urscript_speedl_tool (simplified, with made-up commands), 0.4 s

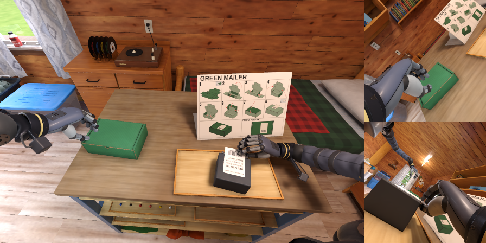R 231 547 355, -86 50 7, -50 -87 4, 7, tips 16 36 125, 21 58 125, 4 57 125, -12 57 122, -28 58 109. L -301 410 346, 12 97 23, -44 26 -86, 20, tips 15 -29 124, 21 -64 126, 4 -64 126, -12 -65 122, -27 -67 109. Base. Head -12 46. Camera 632, 0 72 69, 100 0 0

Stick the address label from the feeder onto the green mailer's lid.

right: speedl(in_tool([0.000, 0.000, 0.000, 0.00, 0.00, 0.00]), a=5)
right: rq_move(255)
right: set_thumb([-0.002, 0.007, -0.002])
right: set_index([0.000, -0.006, -0.001])
right: set_middle([0.000, -0.004, -0.001])
right: set_ring([0.000, -0.013, 0.000])
right: set_little([0.000, -0.010, 0.000])
left: speedl(in_tool([0.000, 0.000, 0.000, 0.00, 0.00, 0.00]), a=5)
left: rq_move(202)
left: set_thumb([0.000, 0.000, 0.000])
left: set_index([0.000, 0.000, 0.000])
left: set_middle([0.000, 0.000, 0.000])
left: set_ring([0.000, 0.000, 0.000])
left: set_little([0.000, 0.000, 0.000])
set_base([0.000, 0.000, 0.000])
set_head([0.00, 0.00])
